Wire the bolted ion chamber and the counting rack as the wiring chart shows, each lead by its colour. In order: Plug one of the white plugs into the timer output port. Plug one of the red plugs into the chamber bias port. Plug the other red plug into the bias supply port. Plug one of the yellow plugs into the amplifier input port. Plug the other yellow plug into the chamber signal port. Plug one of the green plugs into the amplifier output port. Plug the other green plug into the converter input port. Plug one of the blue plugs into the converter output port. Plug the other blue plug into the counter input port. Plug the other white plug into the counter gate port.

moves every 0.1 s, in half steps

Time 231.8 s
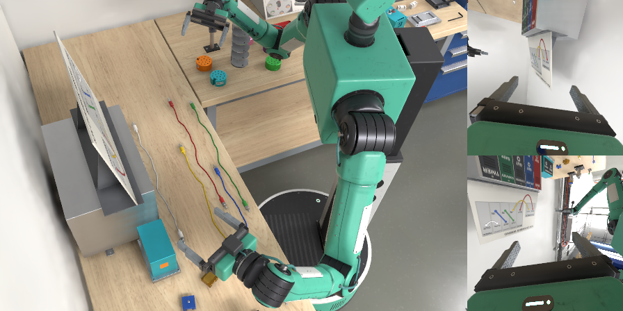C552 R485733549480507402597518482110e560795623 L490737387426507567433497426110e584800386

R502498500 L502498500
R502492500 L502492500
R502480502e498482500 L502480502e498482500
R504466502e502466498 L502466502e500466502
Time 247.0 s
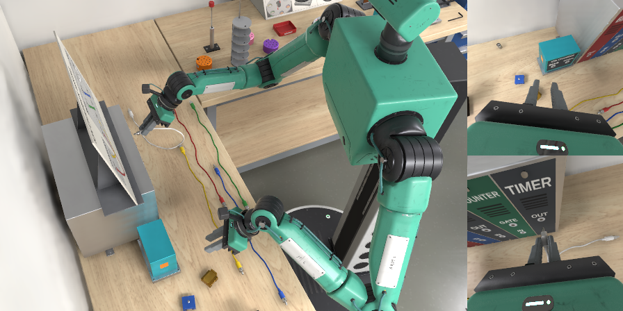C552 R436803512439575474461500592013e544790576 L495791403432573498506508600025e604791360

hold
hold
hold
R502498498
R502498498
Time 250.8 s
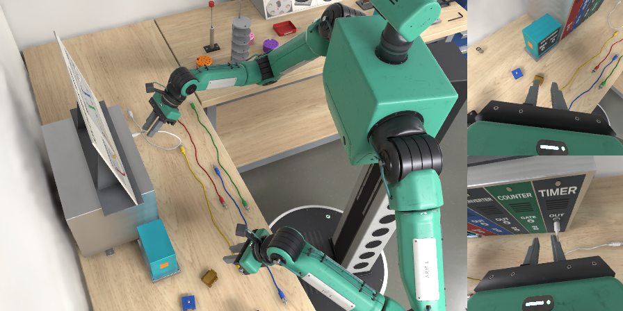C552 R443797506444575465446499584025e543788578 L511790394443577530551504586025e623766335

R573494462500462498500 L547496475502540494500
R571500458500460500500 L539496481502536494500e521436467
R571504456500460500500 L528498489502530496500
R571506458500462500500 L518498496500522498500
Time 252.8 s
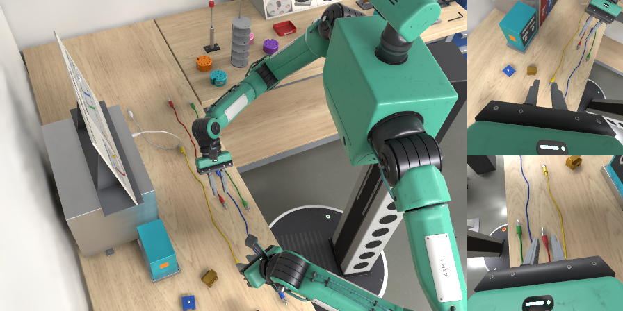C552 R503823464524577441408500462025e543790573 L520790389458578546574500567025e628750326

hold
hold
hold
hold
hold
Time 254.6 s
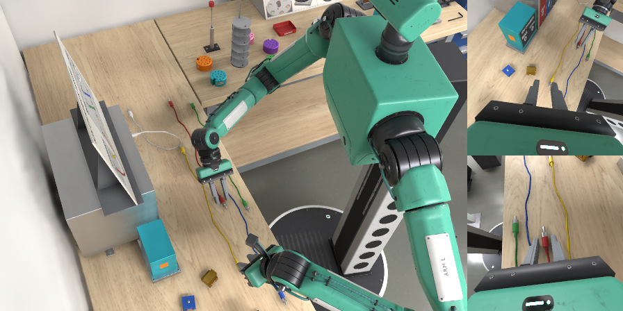C552 R505831462527577442409500458025e543791570 L520790389458578546574500567025e628750326

R502502502500500500475
hold
hold
hold
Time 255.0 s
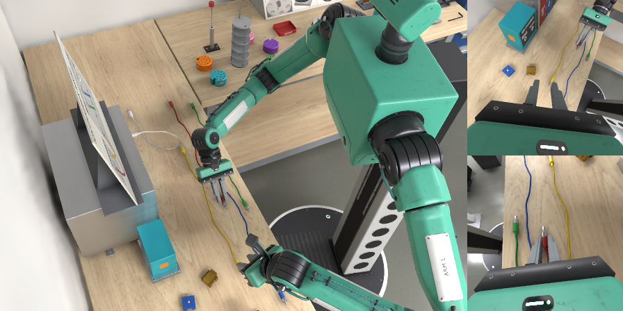C552 R505831462527577442409500458013e543791570 L520790389458578546574500567025e628750326

hold
hold
hold
Re484488508
Re472476515
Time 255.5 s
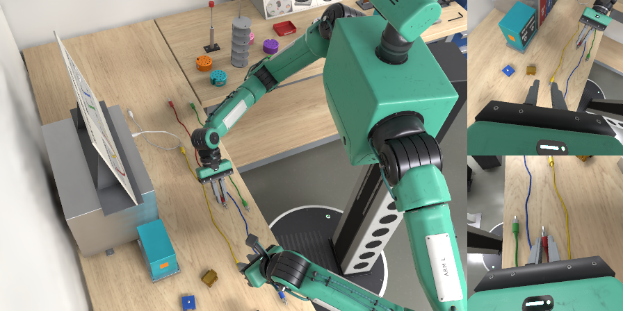C552 R505831462527577442409500458013e542790571 L520790389458578546574500567025e628750326

R500500502500502500500e474476517
R500490500500512500500e492488516
R498476498500522502500
R496456492500530502500 L502498502
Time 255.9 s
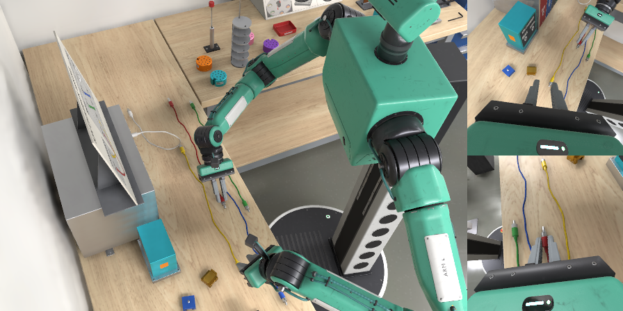C552 R504828461520577440405500468013e540787575 L520790389458578546574500567025e628750326

R496446486500536500500
R495446476500538498500
R493450466498538498500
R491456458498538500500
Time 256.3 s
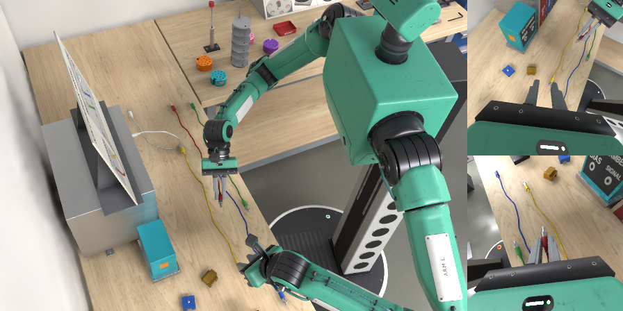C552 R503817455503577436400500496012e542789573 L520790389458578546574500567025e628750326

R493464454500538500500
R491472450500538500500
R489480446500538500500
R487488444500538500500
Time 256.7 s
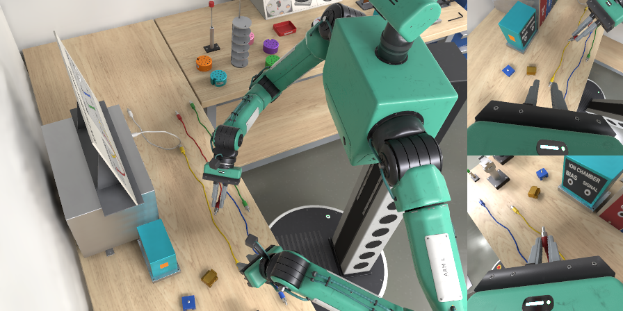C552 R500812443485577438403500524012e544794562 L520790389458578546574500567025e628750326

R485492444500538500500
R485496446500538502500
R483502446500538502500
R481506447500538500500
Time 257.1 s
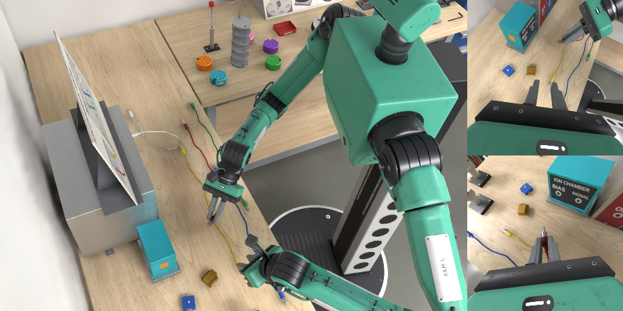C552 R496812431468577444413500550012e548799545 L520790389458578546574500567025e628750326

R477510449500538500500
R473512451500538500500
R471514455500538500500
R467516459500538500500
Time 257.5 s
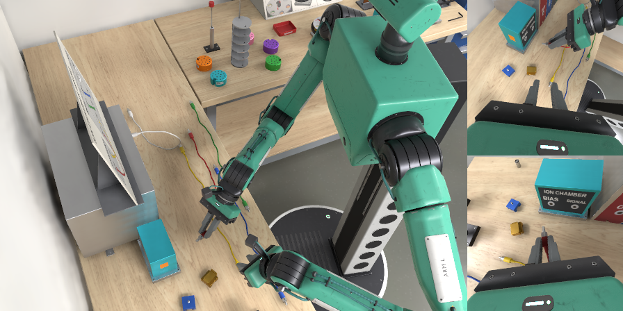C552 R490814420454577455431500572012e552800528 L520790389458578546574500567025e628750326

R463518463500538500500
R461518471500538500500e500484434
R464514481500536500500e475478455
R472510489500530500500e465476473
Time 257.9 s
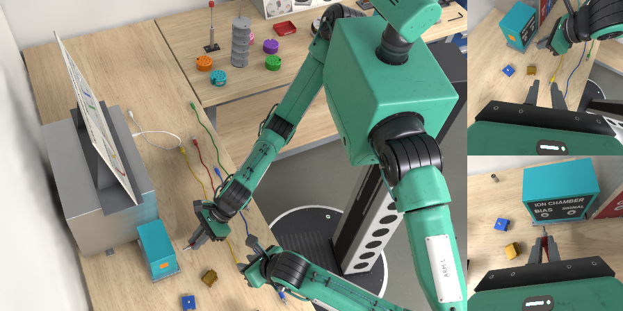C552 R482818414443577469453500588012e552798515 L520790389458578546574500567025e628750326

R482506498500524500500e468480483
R492500502e482488492
hold
hold
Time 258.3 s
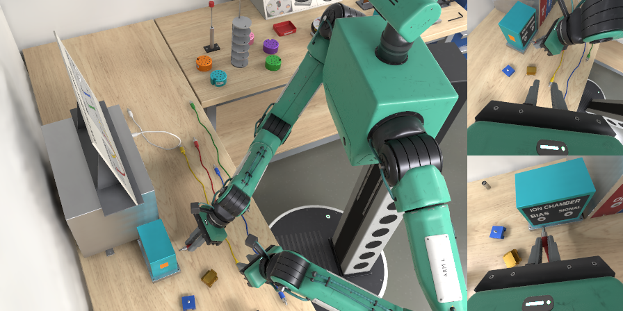C552 R480818414441577474460500592012e548795513 L520790389458578546574500567025e628750326

hold
hold
hold
R496496500
R490496496
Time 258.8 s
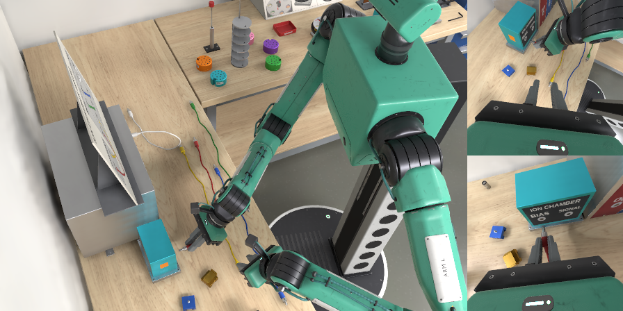C552 R480818414441577474460500591012e547795513 L520790389458578546574500567025e628750326

R486496494
R486496494
R486496496
R486496496
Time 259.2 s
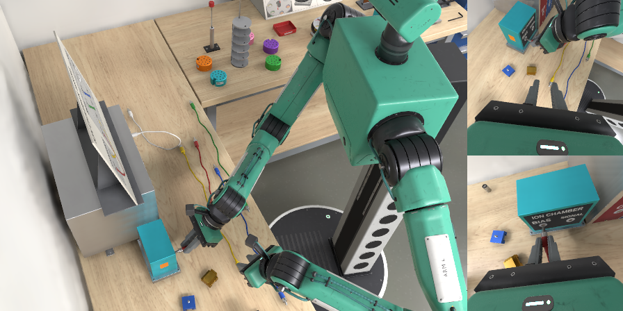C552 R477818412441577474460500591012e546793510 L520790389458578546574500567025e628750326

R484498496
R482498494
R478498491
R480498491
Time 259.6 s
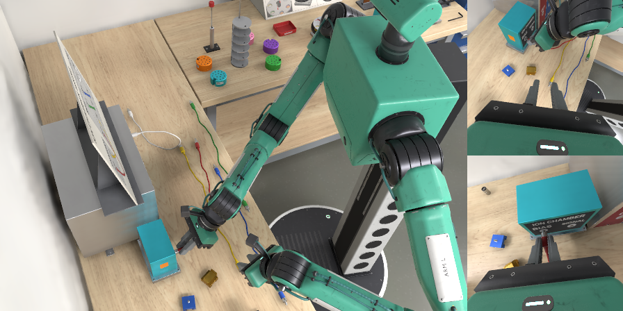C552 R474818411442577474460500592013e544792508 L520790389458578546574500567025e628750326

R482498494
R490498498
R496498500
R504498504
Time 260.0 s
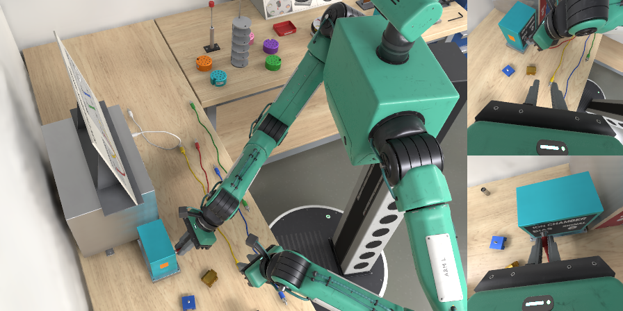C552 R473818410442577474460500591013e544791508 L520790389458578546574500567025e628751327

R506498504
hold
L504496504500500500500
hold
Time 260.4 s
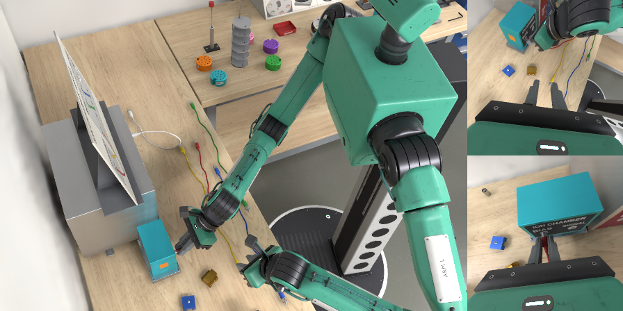C552 R473818410441576474460500591013e544792509 L520790389458578546574500567025e628750326

hold
hold
R504498502500500500513
R504496504
R512486510
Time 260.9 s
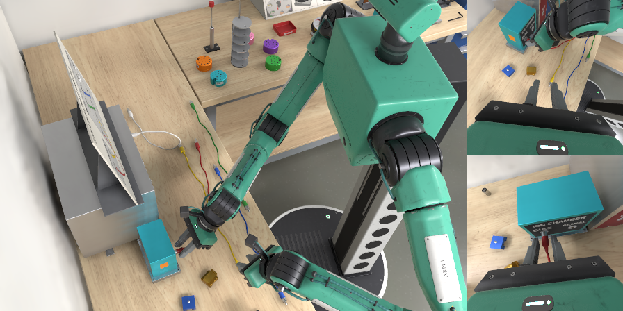C552 R473818410441576474459500591026e544792509 L520790389458578546574500567025e628750326

R519476525 L502498504
R527464551500496500500 L498500518500502500500
R530458579500490500500e498522574 L493502540500506500500
R527460597500486500500e496520592 L482504568500508500500
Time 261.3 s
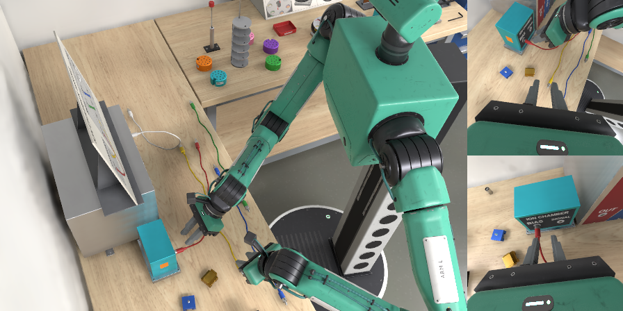C552 R478811420442576472456500590026e545796518 L519790393459578547576500565025e625754327

R523466605502484500500 L476506591502508500500
R517470604502482500500 L471508601502508502500
R515472606500482498500 L471510603500510502500
R513474606500482498500 L473510603500510500500e422576560
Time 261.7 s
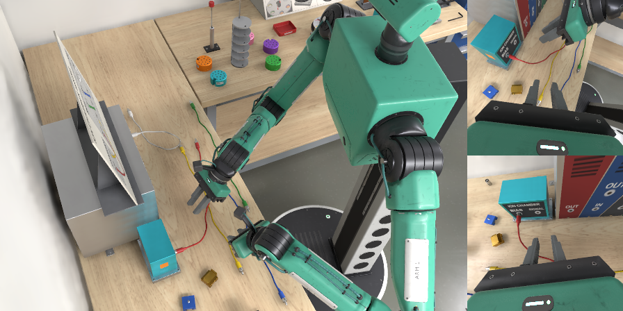C552 R482805442446577465446500584026e546798540 L513792413462578550580500560025e610770336

R511476606500482500500 L473508603502508500500e424570566
R509478608502482500500 L473510603502508500500e426562568
R509480606502482500500 L473510603500510500500
R507478608500482500500 L471510605500510502500
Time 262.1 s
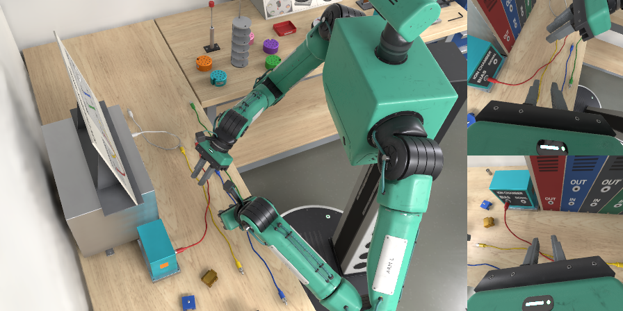C552 R484800464452577459435499576026e547796564 L507795435466577553584499554025e594783351

R507480610500482500500 L471512603502508502500
R507482608500482500500 L473514601502508500500
R505482606500482500500 L473512601502510500500
R505482606500482500500 L473512601502510502500
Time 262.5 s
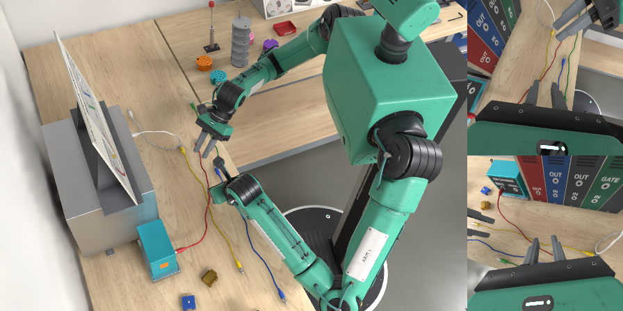C552 R485797487458577453425500567026e552786589 L501798457469577556587499549025e580790366

R505482606502482500500 L473516601502510502500e446522581
R507484604502482498500 L473518599500508500500e450518583
R505482604500482500500 L473518599500508500500
R505484606500482500500 L473520599502508502500
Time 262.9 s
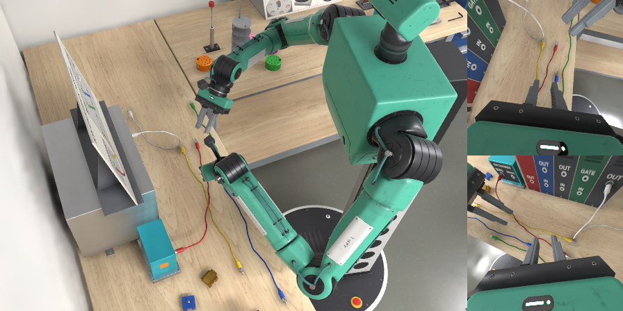C552 R486793510465578448417500556026e559769613 L494802479473576559591499542025e569794383

R505486604500482500500 L473522597502510502500
R504486594500482500500 L473526595502510502500
R504486584502484500500 L474528593502508500500
R504488560502486500500 L476536591502508500500
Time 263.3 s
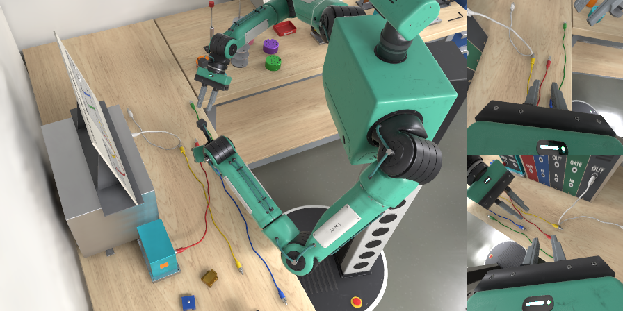C552 R487791531472578444411500545026e567747629 L488808500477576561593499536025e560794400

R503492538500488498500 L476540587502510502500
R504496516 L480548575502510502500
R502498504500498500500 L484552560502508502500
L493544536502506500500
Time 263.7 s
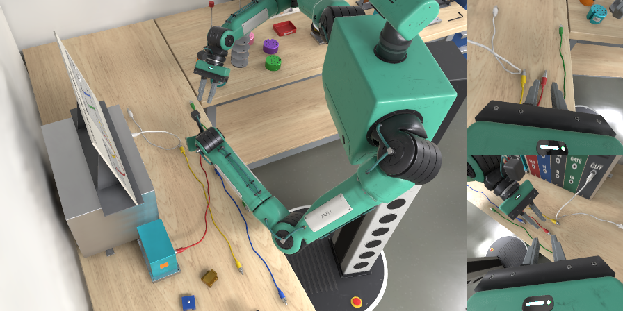C552 R487790537475578443408500540026e568741632 L484818517481575563596500529025e555792413

L498530516502506500500
L500516504
hold
hold
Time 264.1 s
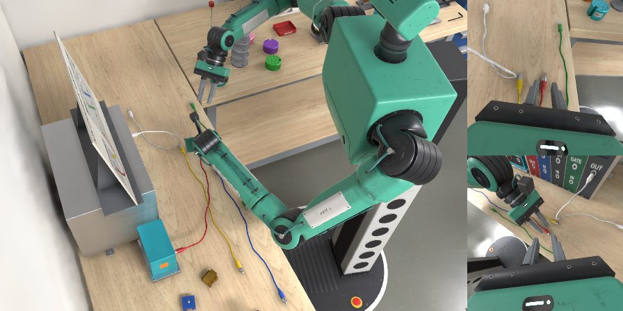C552 R487790537475578443408500540026e568741632 L483822520483574564596500526025e555792416

hold
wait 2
R504498496 L502496494
R506498494
hold
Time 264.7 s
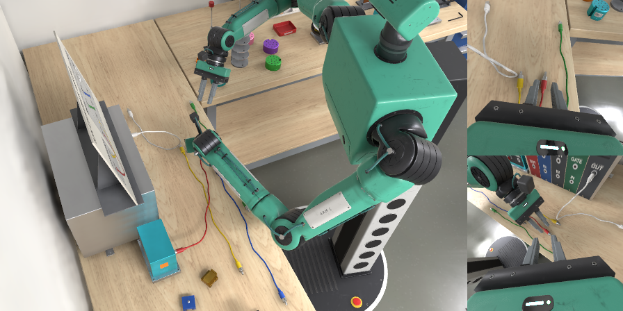C552 R487790536475578443408500540026e568741631 L483822519483574564596500526025e555792415

hold
hold
L500504504
L498510510
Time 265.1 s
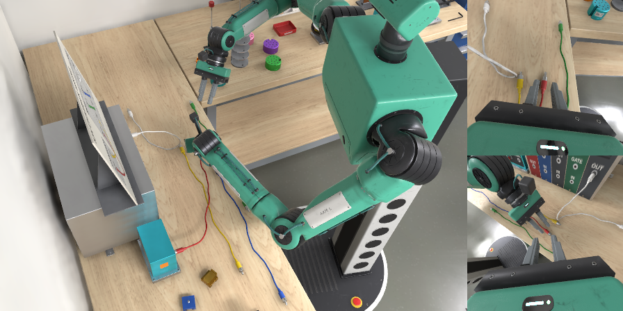C552 R487790536475578443408500540026e568741631 L483823520483574564596500526025e555792415

L498522512
L498530510500502502500
L502526504
L502516500
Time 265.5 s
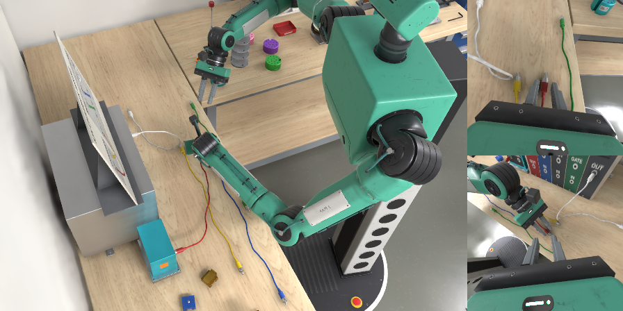C552 R487790536475578443408500540026e568741631 L482828522483574565597500525025e555792418

hold
hold
hold
L502498498500500500475
hold
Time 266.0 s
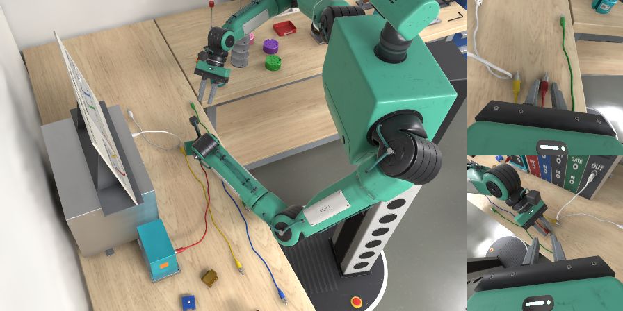C552 R487790536475578443408500540026e568741631 L482829522483574565597500526017e556792418

hold
hold
hold
hold
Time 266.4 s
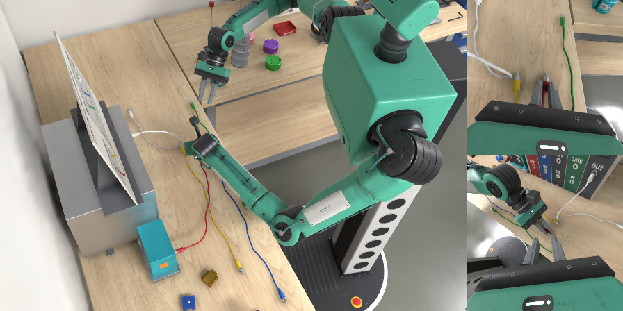C552 R487790536475578443408500540026e568741631 L482829522483574565597500526012e556792418

hold
hold
hold
hold
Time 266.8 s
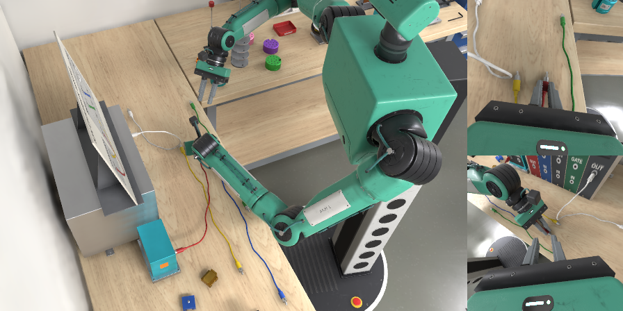C552 R487790536475578443408500540026e568741631 L482829522483574565597500526012e556792418

L502496498500498500500
L500488498500490500500
L498476494500480500500
L498460486500470500500
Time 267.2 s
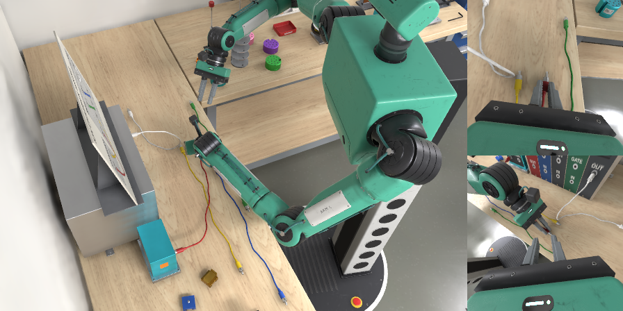C552 R487790536475578443408500540026e568741631 L482827522478575563595500533012e557793418

L499448476500464500500
L499444466500462500500
L497450456500462500500e530518499
L497460446500462500500e534518497
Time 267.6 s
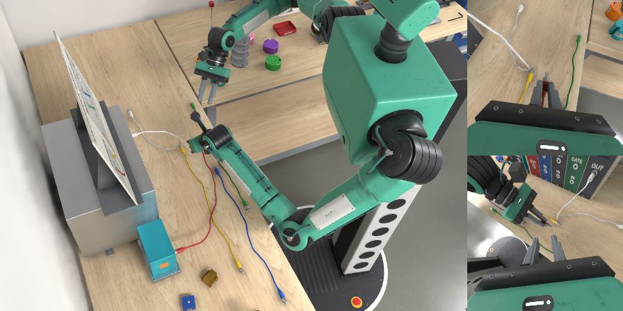C552 R487790536475578443408500540026e568741631 L481816515462575555582500557012e563796417

L498468438500462500500
L498474434500462502500
R502498498 L498480432500462502500
L498484430500462500500
